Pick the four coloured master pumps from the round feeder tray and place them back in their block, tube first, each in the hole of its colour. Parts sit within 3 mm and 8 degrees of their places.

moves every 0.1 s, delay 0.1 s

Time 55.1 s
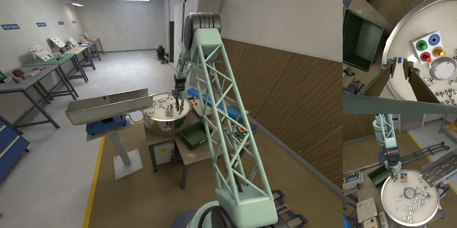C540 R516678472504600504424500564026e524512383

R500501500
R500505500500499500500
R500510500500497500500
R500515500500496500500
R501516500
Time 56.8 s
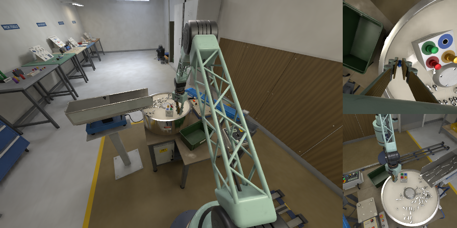C540 R517687472504600504421500561015e524517387

R500498500
R500495500500499500500
R500489500500498499500
R500483500500496498500
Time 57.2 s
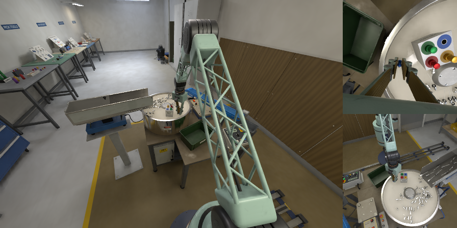C540 R517686472504600505420500560015e524517386

R500478499499489495500
R499475499499482492500
R499473499498474489500
R498472499496467486500
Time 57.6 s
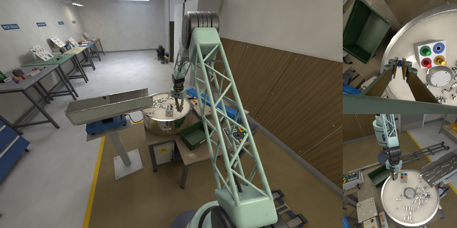C540 R517676472510599506410507543015e522511382

R497473499494464483500
R496472499494464482500
R494473497493464481500
R493474496491465480500
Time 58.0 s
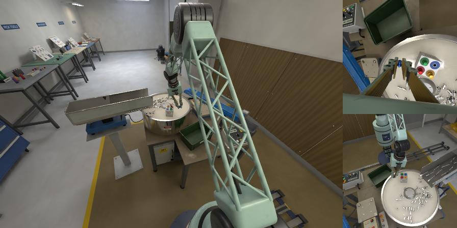C540 R516664471528596509405529491015e514506377

R490475496490466479500
R488474495490467478500
R486476494489467477500
R484478493489468475500
